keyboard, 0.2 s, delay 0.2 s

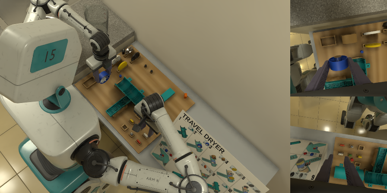R 91 1123 424, 0 100 0, -69 0 72, 34. L -112 1155 701, -1 100 0, 73 1 68, 57. Base. Camera 1279, 7 89 46, 100 -7 0

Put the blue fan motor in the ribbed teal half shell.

L> d41 s12 x10
